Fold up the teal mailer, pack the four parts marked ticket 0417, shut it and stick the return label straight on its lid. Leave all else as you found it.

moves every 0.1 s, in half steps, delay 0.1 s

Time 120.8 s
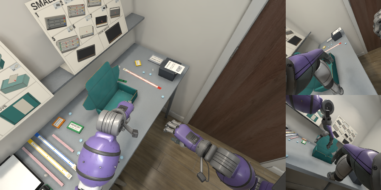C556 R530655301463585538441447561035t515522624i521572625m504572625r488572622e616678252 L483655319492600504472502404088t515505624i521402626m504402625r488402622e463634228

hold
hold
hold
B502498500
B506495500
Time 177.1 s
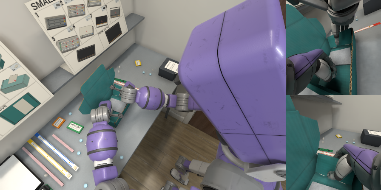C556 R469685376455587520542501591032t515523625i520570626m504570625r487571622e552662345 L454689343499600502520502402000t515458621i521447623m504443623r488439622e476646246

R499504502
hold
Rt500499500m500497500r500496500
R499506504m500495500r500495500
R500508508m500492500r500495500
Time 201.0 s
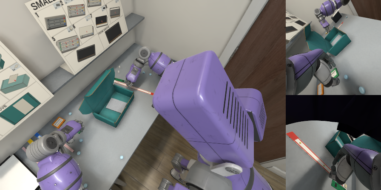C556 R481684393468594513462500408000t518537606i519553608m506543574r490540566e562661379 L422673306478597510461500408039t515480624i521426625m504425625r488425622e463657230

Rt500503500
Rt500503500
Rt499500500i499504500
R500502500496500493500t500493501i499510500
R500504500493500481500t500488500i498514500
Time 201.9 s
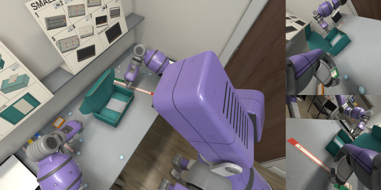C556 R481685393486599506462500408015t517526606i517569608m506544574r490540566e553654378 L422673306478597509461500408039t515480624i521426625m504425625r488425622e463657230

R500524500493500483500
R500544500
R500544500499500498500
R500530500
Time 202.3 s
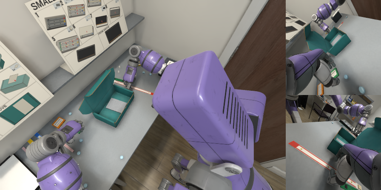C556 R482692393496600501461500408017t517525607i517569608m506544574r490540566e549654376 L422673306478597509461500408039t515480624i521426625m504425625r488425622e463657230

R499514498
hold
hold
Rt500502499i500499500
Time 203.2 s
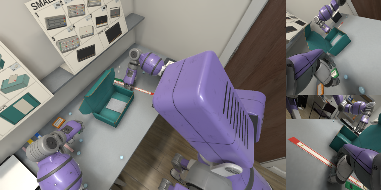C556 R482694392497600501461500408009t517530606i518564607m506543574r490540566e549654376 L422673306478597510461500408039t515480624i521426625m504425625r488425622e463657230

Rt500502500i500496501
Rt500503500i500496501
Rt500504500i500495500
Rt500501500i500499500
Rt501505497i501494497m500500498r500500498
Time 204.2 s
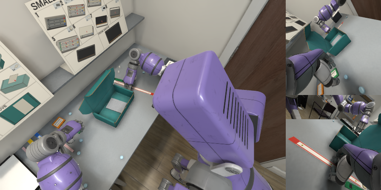C556 R482694393497600501461500408005t519532607i521560608m506544570r490540562e549654376 L422673306478597510461500408039t515480624i521426625m504425625r488425622e463657230

R500496500m500500497r500500497
R500492500
R500488500i503486492m500500497r500501497
R500484500
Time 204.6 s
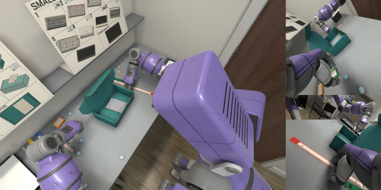C556 R482693393497600501461500408005t517532607i518560608m506544567r490540559e549654376 L422673306478597509461500408039t515480624i521426625m504425625r488425622e463657230

R500484500m500500497r500501498
R500488500
Rm500501498r500501499
hold
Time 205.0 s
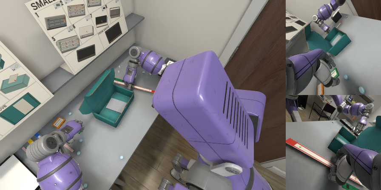C556 R482690393497600501461500408005t517532607i520560608m506544564r490542557e549653376 L422673306478597510461500408039t515480624i521426625m504425625r488425622e463657230

hold
R500490500t502515492r500501499
R500478500
R506466507
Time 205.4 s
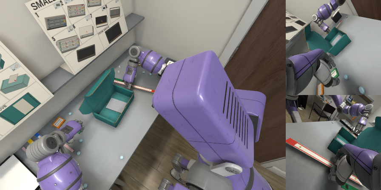C556 R482688393497600501461500408006t518532607i520560608m506545563r490543556e548652377 L422673306478597510461500408039t515480624i521426625m504425625r488425622e463657230

R515464516
R525474530500508500500
R534490540500516500500
R540500547500518500500
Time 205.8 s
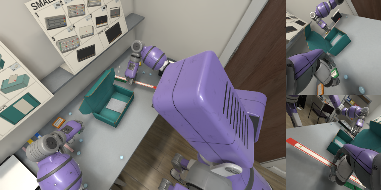C556 R487683398497600502456500410006t518532607i520560608m506545563r490543556e552650379 L422673306478597510461500408039t515480624i521426625m504425625r488425622e463657230

R540500545500518500500
R537502543500518500500
R537506541500518500500
R525524530500512500500
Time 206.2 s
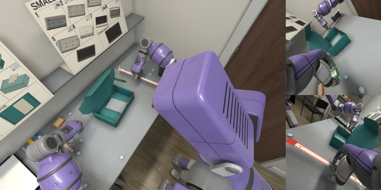C556 R495683408497600502444500417006t518532607i520560608m506545563r490543556e560651382 L422673306478597510461500408039t515480624i521426625m504425625r488425622e463657230

R513542517
R504544507
R501534502
R500526500
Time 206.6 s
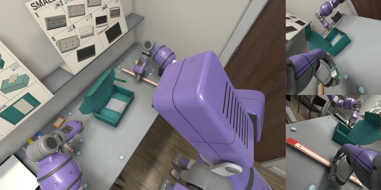C556 R497691410497600502443500418006t518532607i520560608m506545563r490543556e561653382 L422673306478597510461500408039t515480624i521426625m504425625r488425622e463657230

R500518500
R500508500
hold
hold
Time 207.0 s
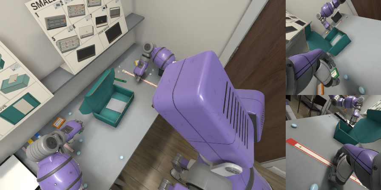C556 R497694410497600502443500418006t518532607i520560608m506545563r490543556e561654381 L422673306478597510461500408039t515480624i521426625m504425625r488425622e463657230

Rt501508496i500493497
Rt500500501i500499500
Rt500499500i500501500
Rt500498500i500502499
Rt500497500i500503500
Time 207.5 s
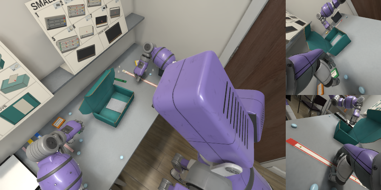C556 R497694410497600502443500418007t517531607i519560608m506545563r490543556e561654381 L422673306478597510461500408039t515480624i521426625m504425625r488425622e463657230

Rt500494501i499507500m500499504r500499503
Rt500493500i499508500m500499507r500498506
Ri498506500m500498507r500497507
Rt499496499m500500506r500498506
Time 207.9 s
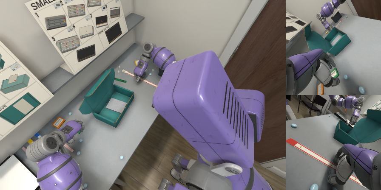C556 R497694410497600502443500418017t517524607i518569608m506543569r490541561e561654381 L422673306478597510461500408039t515480624i521426625m504425625r488425622e463657230

Rt499500499i499501500m500500505r500499505
hold
hold
hold
hold
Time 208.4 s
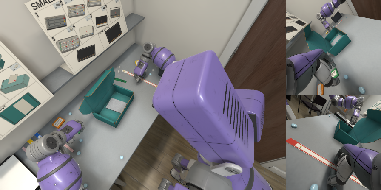C556 R497694410497600502443500418017t517524606i517569608m506543574r490540566e561654381 L422673306478597510461500408039t515480624i521426625m504425625r488425622e463657230

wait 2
R501464502502504501500
R500434508505512503500t500497500i499503500
R496436530508528506500t499492501i499508500
R493460554513540509500t499492501i499509500
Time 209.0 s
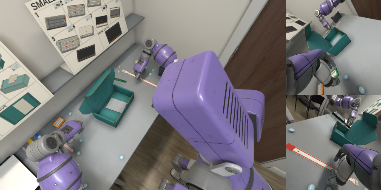C556 R497684413495600506435501424021t516522607i517572608m506543574r490540566e563652383 L422673306478597510461500408039t515480624i521426625m504425625r488425622e463657230

R491480569516546512500
R490492576518548512500
R490496580518548512500t500499500e519496507
R488496580518546512500
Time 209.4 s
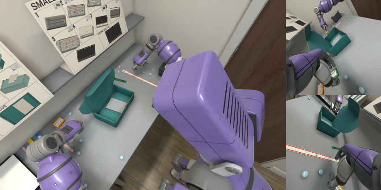C556 R494681429492598520413503451030t516516607i516579608m506543574r490540566e567651385 L422673306478597510461500408039t515480624i521426625m504425625r488425622e463657230

R490496580518546513500
R490496574518546512500
R495498547512530507500
R497500518
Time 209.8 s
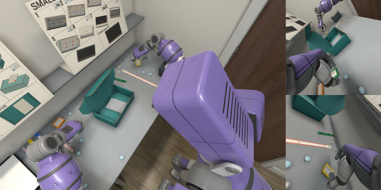C556 R493680444493594533402500479030t516516607i516579608m506543574r490540566e568651385 L422673306478597510461500408039t515480624i521426625m504425625r488425622e463657230

hold
hold
R491508519496502499500
R482516532494502500500
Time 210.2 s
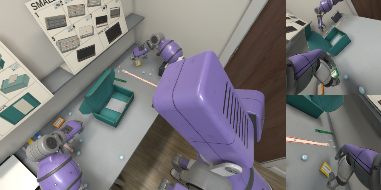C556 R492680446493594532402500480030t516516607i516579608m506543574r490540566e566650385 L422673306478597510461500408039t515480624i521426625m504425625r488425622e463657230

R484530523496500499500
R494542508
R499548502
R500548500
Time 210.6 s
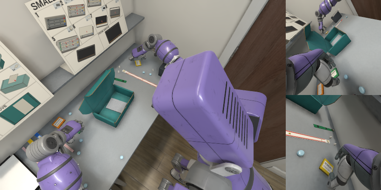C556 R490688449494595530402500480030t516516607i516579608m506543574r490540566e560647384 L422673306478597509461500408039t515480624i521426625m504425625r488425622e463657230

R500540500
R500524500
R500510500
hold
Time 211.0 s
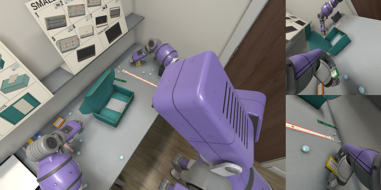C556 R490694449493595531402500480030t516516607i516579608m506543574r490540566e559649383 L422673306478597510461500408039t515480624i521426625m504425625r488425622e463657230

hold
Rt500502499i500497500
Rt501504499i501495500
hold
Rt501505500i501495500
Ri500495500
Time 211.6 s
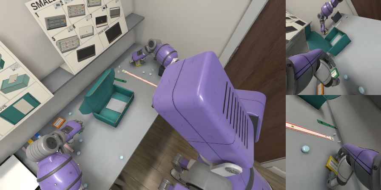C556 R490694449493595531402499480023t516520606i517574607m506543574r490540566e559649383 L422673306478597510461500408039t515480624i521426625m504425625r488425622e463657230

hold
Rt500499500i500499500
Rt500502499i501497499m500500498r500500498
R502498501t500505498i501495498m500500497r500500497
R502490501i501494499m500500497
R500482500t501507499i501493499m500500497r500500497
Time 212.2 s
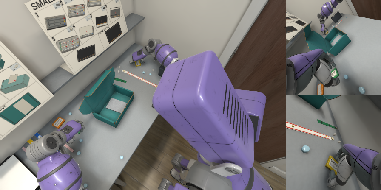C556 R490693449494595531402500480022t516521606i517572607m506543572r490540564e559649383 L422673306478597510461500408039t515480624i521426625m504425625r488425622e463657230

R500478500t500504499i500495499m500500497r500500497
R500472500t500503500i500497500m500500497
R500470500m500500497r500500497
R500480500m500500497r500501498
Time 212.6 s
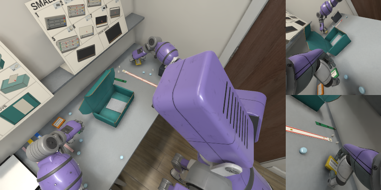C556 R490688449494595531402500480022t516521607i517572608m506543568r490540561e560647384 L422673306478597510461500408039t515480624i521426625m504425625r488425622e463657230

Rm500501498
hold
hold
R499454496
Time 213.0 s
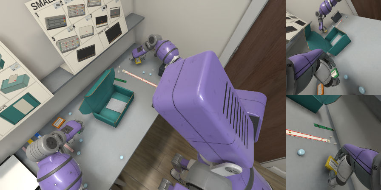C556 R490687449494595531402500480022t516521607i517572608m506544566r490541559e560647384 L422673306478597510461500408039t515480624i521426625m504425625r488425622e463657230

R499412488
R496410457498490501500i501496498r500501500
R493446423497480497500
R488476401497472497500t501504499i501495498m500500499r500501499
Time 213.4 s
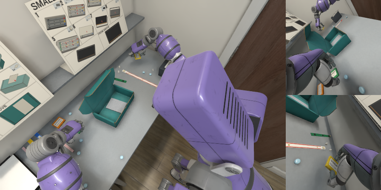C556 R489671440492595530404500473022t516521607i517572607m506544566r490542559e563646385 L422673306478597510461500408039t515480624i521426625m504425625r488425622e463657230

R488492393495468497500r500501498
R488498387495468497500t501506498i501494498m500501498e522530496
R488498387495468497500m500501498
R490498386495466497500t500507498i501493498r500501499
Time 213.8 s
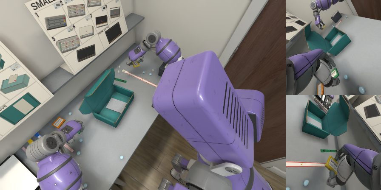C556 R486669416488596526412502452022t517521606i517572607m506545564r490543557e568653384 L422673306478597510461500408039t515480624i521426625m504425625r488425622e463657230

R491498388493466498500
R492498384493466498500m500500499
R492498386495466497500
R490500386495466497500
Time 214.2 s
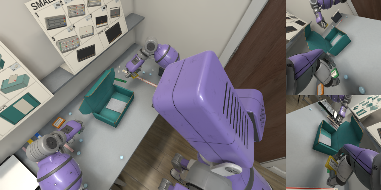C556 R484668392484597520427502432022t517521606i517572607m506545563r490543556e567658382 L422673306478597509461500408039t515480624i521426625m504425625r488425622e463657230

R485500390495468497500
R474502389495468497500
R467502391495466497500
R460506395495466497500t500504499i500495499
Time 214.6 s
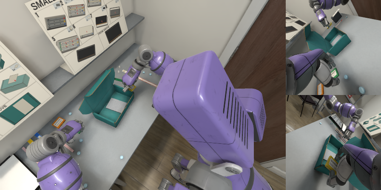C556 R479669369482597513445501417022t517521606i517572607m506545563r490543556e559661378 L422673306478597509461500408039t515480624i521426625m504425625r488425622e463657230

R455516402495470497500t500502499i500497499m500500501
R450544435498482499500m500499502r500499501
R448572471r500499502
R467584493t500503499m500499502
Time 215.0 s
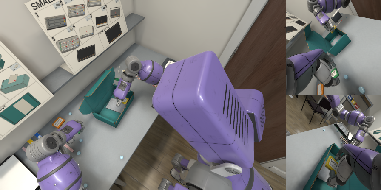C556 R469677354481598509457500410022t517521606i517572607m506544564r490543557e549664371 L422673306478597509461500408039t515480624i521426625m504425625r488425622e463657230

R489580499i501495499m500500501
R501560502t500504499m500501499r500500499
R502534501t500502499i501497499m500501499
R501514502m500500501r499500500
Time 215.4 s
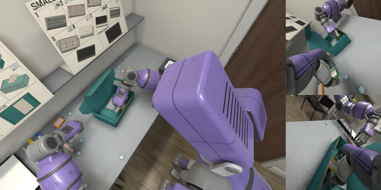C556 R468690354481598509457500410022t517521606i517572608m506545564r490543557e552669369 L422673306478597510461500408039t515480624i521426625m504425625r488425622e463657230

Rr500500501
R500500500
hold
R500500500500498500500i500497499
Rt500501500i500499500
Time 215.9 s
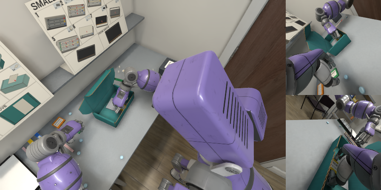C556 R468691354481598509457500410022t517521606i517572607m506544566r490543558e552669369 L422673306478597510461500408039t515480624i521426625m504425625r488425622e463657230

R500500500500500500500t500499500i500501500
Rt500498500i500501500
Rt500498500i500502500
Rt499497500i500502500
